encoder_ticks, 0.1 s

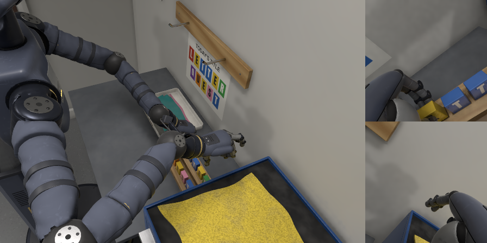R joints 69 89 -76 126 32 -41 64, 529 -364 333, 42 1 -91, 91 2 42, 96, tips 15 -12 123, 24 106 124, 7 106 126, -10 40 66, -22 39 59. L joints 57 1 -89 77 19 -74 87, 536 -113 83, 2 -5 -100, -100 0 -2, 13, tips 15 -31 125, 23 -59 125, 6 -59 125, -10 -43 56, -22 -42 50. Torso joints 745. Base. Camera 179 -794 1011, 30 63 -72, 92 -40 4
2831,3058,1178,3483,2415,1581,2778,96,15,-12,123,24,106,124,7,106,126,-10,40,66,-22,39,59,2691,2056,1033,2920,2264,1202,3032,13,15,-31,125,23,-59,125,6,-59,125,-10,-43,56,-22,-42,50,745,0,0,2048

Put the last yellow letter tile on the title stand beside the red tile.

2831,3058,1178,3483,2415,1580,2778,96,15,-12,123,24,106,125,7,106,126,-10,40,66,-21,39,59,2691,2056,1033,2920,2263,1201,3032,0,15,-46,120,23,-51,122,6,-53,122,-10,-43,56,-22,-42,50,745,0,0,2048
